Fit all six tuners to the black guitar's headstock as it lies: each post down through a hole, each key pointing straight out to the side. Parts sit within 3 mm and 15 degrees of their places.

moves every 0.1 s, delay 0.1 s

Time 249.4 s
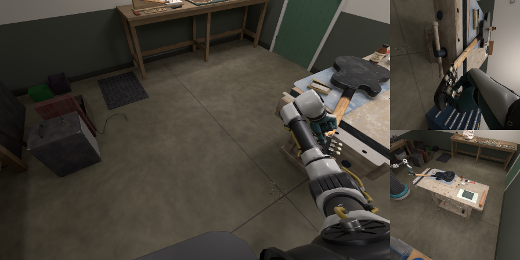C548 R630641363541574447562520576007t515531624i516562625m507545563r490543556l478542551e584606291 E482548

R493506499496497485500t500509498i501492498m500500501
R495505499497497487500
R496504499t500508498i501493498
R497502499t501509497i501491497
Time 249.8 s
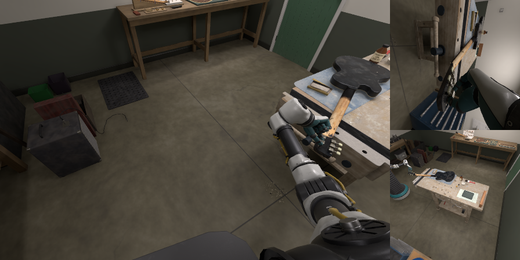C548 R628643363558561446562510578007t514531624i515562625m507544564r490543556l478542551e576612291 E482548

R497500499500501501500t502511497i502489497m500501499
R498499500501501504500t502509498i502491498
R499498499502502508500t501507498i501492498
R502497498503502511500
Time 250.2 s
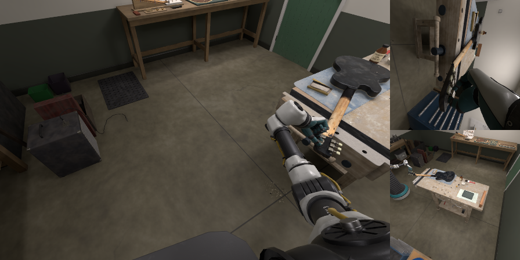C548 R627644364555563446563512577007t514532624i516563626m507545563r490543556l478542551e577611292 E482548

R504498498503502513500m500499501
R505500497503502513500
R503502497503502510500
R501503498502502505500
